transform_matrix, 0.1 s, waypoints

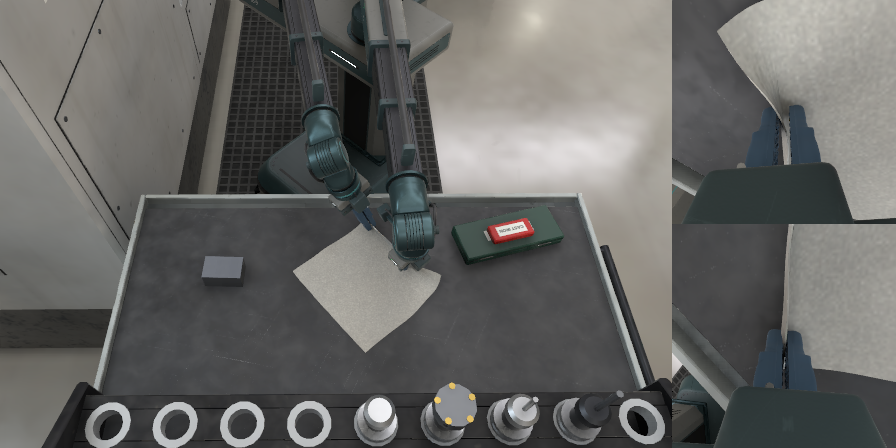R 454 528 27, -26 27 -93, 95 -12 -30, 2. L 467 652 20, -27 -13 -95, 96 -12 -25, 8. Camera 970 926 996, -40 -39 -83, -70 71 0
right matrix: 0.193 0.945 -0.263 0.454 0.955 -0.119 0.270 0.528 0.224 -0.303 -0.926 0.027; gripper: 0.002
left matrix: 0.082 0.960 -0.268 0.467 0.983 -0.122 -0.135 0.652 -0.162 -0.253 -0.954 0.020; gripper: 0.008

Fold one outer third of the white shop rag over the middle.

right matrix: 0.191 0.946 -0.262 0.454 0.956 -0.118 0.269 0.528 0.224 -0.302 -0.927 0.027; gripper: 0.000
left matrix: 0.119 0.948 -0.295 0.471 0.992 -0.098 0.085 0.686 0.051 -0.303 -0.952 0.021; gripper: 0.009
